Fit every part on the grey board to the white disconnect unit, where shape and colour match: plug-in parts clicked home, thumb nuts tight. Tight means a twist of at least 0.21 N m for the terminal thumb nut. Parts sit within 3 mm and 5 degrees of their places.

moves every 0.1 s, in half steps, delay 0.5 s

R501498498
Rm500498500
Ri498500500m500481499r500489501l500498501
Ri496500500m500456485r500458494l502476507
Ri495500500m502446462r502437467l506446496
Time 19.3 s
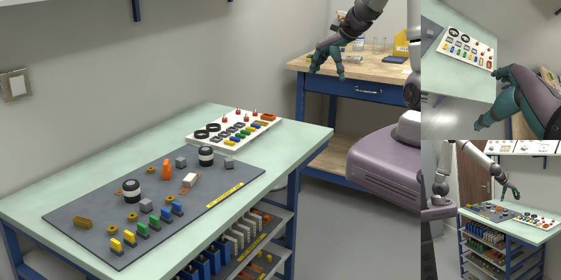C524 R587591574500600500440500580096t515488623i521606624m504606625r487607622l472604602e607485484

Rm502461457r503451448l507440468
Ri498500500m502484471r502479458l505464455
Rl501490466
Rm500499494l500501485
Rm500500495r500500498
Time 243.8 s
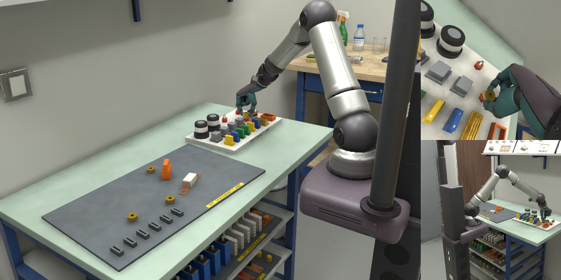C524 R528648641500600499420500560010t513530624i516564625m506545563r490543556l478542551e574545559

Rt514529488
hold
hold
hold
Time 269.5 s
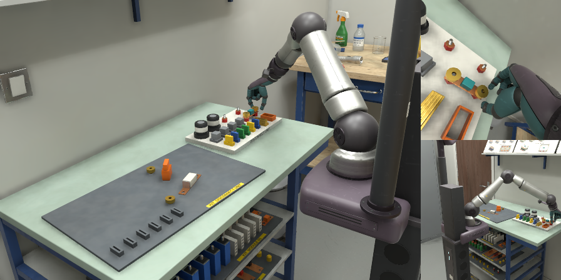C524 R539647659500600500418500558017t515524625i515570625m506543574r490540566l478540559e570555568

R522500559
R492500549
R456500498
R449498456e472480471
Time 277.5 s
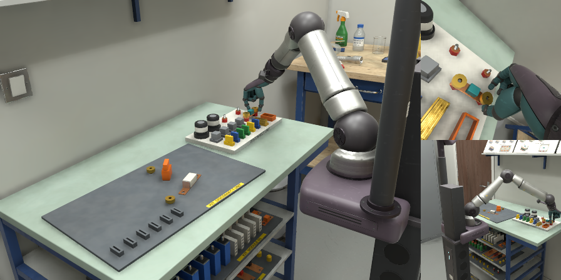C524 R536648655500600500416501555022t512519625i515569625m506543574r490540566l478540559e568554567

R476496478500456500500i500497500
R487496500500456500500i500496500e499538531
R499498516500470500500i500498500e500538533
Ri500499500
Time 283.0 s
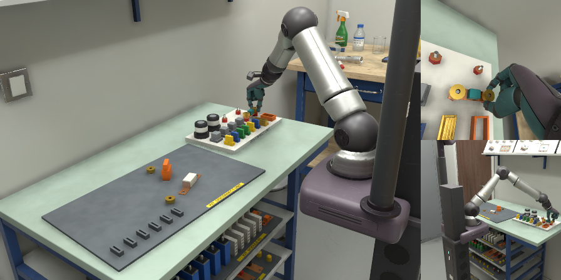C524 R538648655500600500448500586010t512529624i518563626m507545563r489543556l478542551e561550558

Rt518533486
hold
hold
Rt514532487i504472488
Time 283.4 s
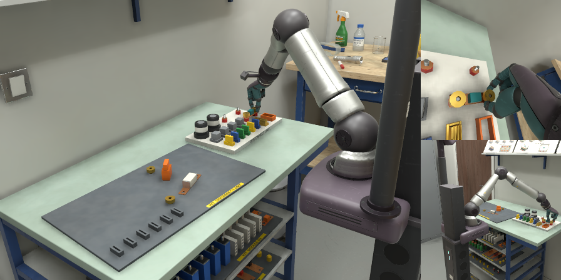C524 R537648655500600500464500593010t511529624i517563626m507545563r489543556l478542551e555550555

Rt509516496i501486496
R500496497t500499500i500501500
Rt500498500i500502500
Rt501496500i500504500
Rt503493500i500508500m500499503r500499502l500499502
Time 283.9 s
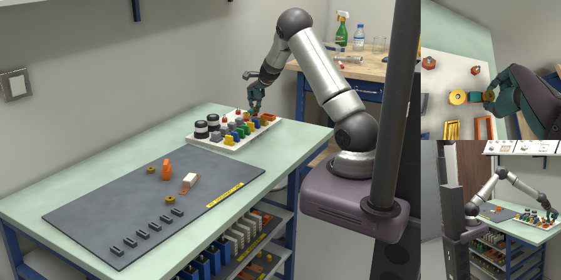C524 R538648655499600500458500591010t512529624i516563626m507545563r489543556l478542551e558550556

Rt503494500i499507500m500499507r500499504l500499503
Rt502497500i499504500m500498507r501497505l501498505
Rt501501500i499500500m500500506r500499506l501499503
Rm500500504r500500504l501498503
Rr500501503l501499503
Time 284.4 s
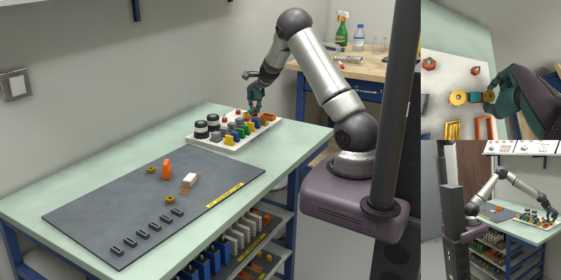C524 R537647655499600500458500591016t512525624i516567626m507545563r489543556l478542551e557550556

R504500499m499500502r500500502
Rr500500502l500500502
hold
R502498499r500500501
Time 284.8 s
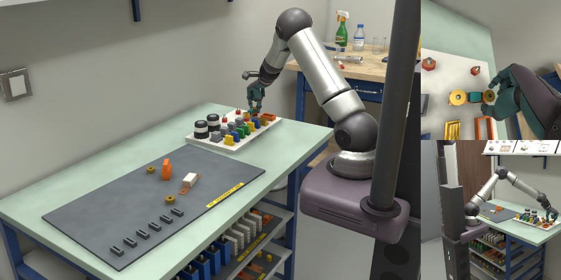C524 R537647655499600500458500591022t514521624i515572626m507543572r490540563l478540556e557550556

hold
hold
R500478497
R496460491500496500500
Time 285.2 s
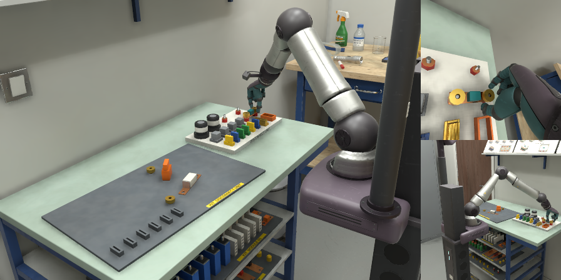C524 R538647655500600500458500591021t514522624i515572626m506543574r490541566l479539559e557550556

R481446475500492500500
R464448452500488500500
R445458429500486500500
R433470410500484500500
R428484399500482500500e493466432
R426494393500480500500
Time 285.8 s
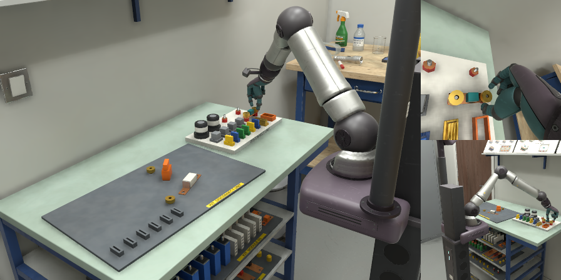C524 R537643654500600500457500590021t514522624i515572626m506543574r490540566l478539560e557549555

R429498391500480500500
R430498390500480500500
R434498387500482500500
R435500386500480500500
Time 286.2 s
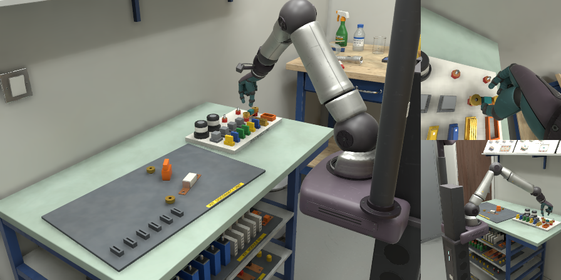C524 R527637642499600500450499586021t514522624i515572626m506543574r490540566l478539560e558543545

R440500385499480498500
R442498385497480500500
R444498384498482501500
R446498383500482500500e510486444
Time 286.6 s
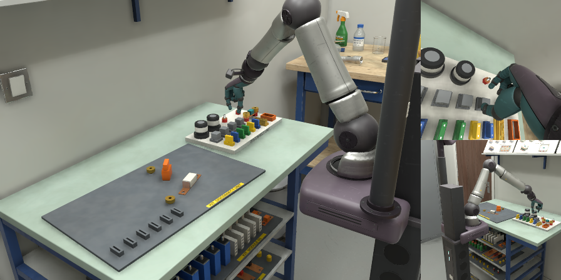C524 R514636623499600501440499580021t514522624i515572626m506543574r490540566l478539560e558537534

R449500381500480500500e507490444
R450498379500480500500
R455500378498480501500
R458498379498480501500
